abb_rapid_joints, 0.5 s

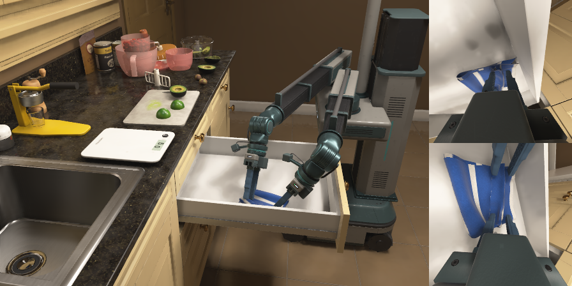R joints -68 219 234 8 -57 -89, 393 754 664, 10 55 -83, 41 74 54, 24. L joints 79 119 122 33 -84 74, 303 802 662, 55 0 -83, 35 91 24, 24. Torso joints 373. Camera 289 1776 1420, 18 -86 -48, -98 -19 -3
T_ROB_R: MoveAbsJ [-68.0,219.1,233.6,8.2,-56.5,-88.7], vmax, fine, tool0;
T_ROB_R: g_MoveTo 23.8;
T_ROB_L: MoveAbsJ [79.1,118.9,121.9,33.1,-83.7,74.1], vmax, fine, tool0;
T_ROB_L: g_MoveTo 24.0;
Set_torso [373.3];

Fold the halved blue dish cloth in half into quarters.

T_ROB_R: MoveAbsJ [-68.0,219.2,233.7,8.2,-56.5,-88.7], vmax, fine, tool0;
T_ROB_L: MoveAbsJ [79.1,119.0,122.0,33.0,-83.7,74.1], vmax, fine, tool0;
Set_torso [392.3];
